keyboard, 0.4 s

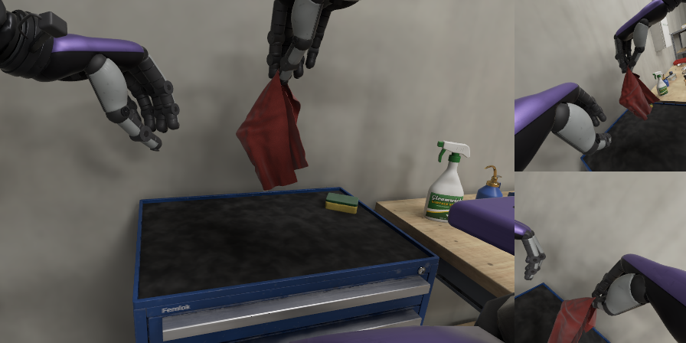R 55 24 764, -19 93 32, -43 -37 83, 0, tips 26 72 218, 37 94 221, 7 88 220, -22 88 213, -48 91 191. L -188 147 666, 42 85 32, -23 44 -87, 36, tips 26 -51 218, 37 -113 219, 7 -113 219, -22 -114 213, -48 -118 191. Camera 431, 2 32 95, 100 -5 0

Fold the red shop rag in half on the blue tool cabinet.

R> r6 s1 i1 q1 l2 L> a9 f7 s7 q1 l1
